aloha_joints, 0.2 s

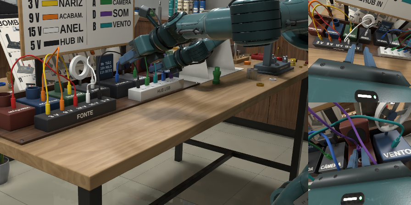R joints 87 4 -118 70 -160 58 109, 677 0 75, 91 0 -43, 0 -100 0, 12. L joints 95 91 -104 126 -144 38 59, 496 374 182, 86 -5 -50, -6 -100 -1, 26. Torso joints 355. Base. Camera -236 1257 385, 56 -78 -27, -81 -59 3
[1.662, 1.596, -1.822, 2.204, -2.517, 0.655, 1.028, 0.24, 1.513, 0.072, -2.068, 1.226, -2.785, 1.005, 1.898, 0.11, 0.355, 0.000, 0.000, 0.000]

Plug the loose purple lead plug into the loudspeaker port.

[1.662, 1.598, -1.822, 2.206, -2.517, 0.655, 1.028, 0.24, 1.515, 0.076, -2.067, 1.235, -2.793, 1.012, 1.903, 0.00, 0.355, 0.000, 0.000, 0.000]
